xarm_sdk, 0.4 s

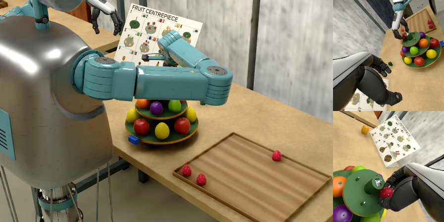R 468 -79 1068, 0 1 -100, 80 60 0, 25, tips 15 26 124, 21 66 125, 4 66 125. L 458 239 1184, 0 0 -100, -53 85 0, 55, tips 15 -12 124, 21 -81 125, 4 -82 125. Base. Camera -697 -1176 1897, 62 60 -51, 69 -73 -2
right.set_servo_cartesian([467.9, -78.9, 1068.3, 179.7, -0.2, 126.9])
right.set_gripper_position(220)
right.move_thumb(15.2, 26.2, 124.3)
right.move_index(21.5, 65.8, 125.1)
right.move_middle(3.8, 66.2, 124.9)
left.set_servo_cartesian([458.2, 238.6, 1184.4, -179.9, 0.1, -147.9])
left.set_gripper_position(489)
left.move_thumb(15.3, -11.5, 124.2)
left.move_index(20.7, -81.5, 125.1)
left.move_middle(3.6, -82.1, 125.4)
base.move(0.0, 0.0, 0.0)

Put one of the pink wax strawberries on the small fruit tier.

right.set_servo_cartesian([468.4, -79.6, 1060.2, 179.7, -0.2, 126.9])
right.set_gripper_position(88)
right.move_thumb(16.2, 40.9, 120.4)
right.move_index(20.8, 56.3, 122.3)
right.move_middle(4.3, 61.7, 123.4)
left.set_servo_cartesian([458.0, 238.4, 1184.7, -179.9, 0.1, -147.9])
left.set_gripper_position(490)
left.move_thumb(14.6, -11.8, 124.1)
left.move_index(20.7, -81.2, 125.0)
left.move_middle(3.7, -81.3, 125.3)
base.move(0.0, 0.1, 0.0)
